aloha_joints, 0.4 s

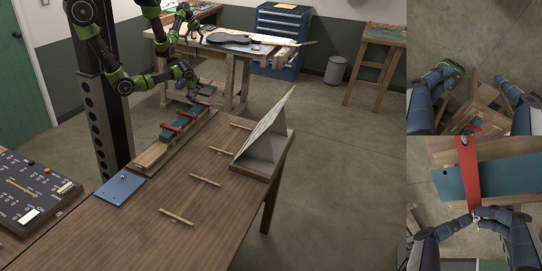R joints -58 13 85 24 -60 145, 335 265 965, 0 8 -100, -4 -100 -8, 4, tips 0 -10 129, 12 9 130, -12 12 131. L joints 98 19 111 39 -108 131, 79 700 1148, 0 0 -100, 87 50 0, 71, tips 0 45 145, 12 -43 146, -12 -44 146. Torso joints 782. Base. Camera 1129 -1088 1787, -39 72 -57, 88 48 2
[1.713, 0.334, 1.931, 0.676, -1.880, 2.290, 0.57, 0.000, 0.045, 0.145, 0.012, -0.043, 0.146, -0.012, -0.044, 0.146, -1.004, 0.235, 1.485, 0.422, -1.053, 2.531, 0.03, 0.000, -0.010, 0.129, 0.012, 0.009, 0.130, -0.012, 0.012, 0.131, 0.782, 0.000, 0.000, 0.000]

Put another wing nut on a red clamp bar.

[1.713, 0.334, 1.930, 0.676, -1.880, 2.289, 0.57, 0.000, 0.046, 0.145, 0.012, -0.043, 0.146, -0.012, -0.043, 0.146, -1.048, 0.212, 1.517, 0.211, -0.970, 2.841, 0.00, 0.000, -0.008, 0.128, 0.012, 0.007, 0.130, -0.012, 0.008, 0.129, 0.782, 0.000, 0.000, 0.000]
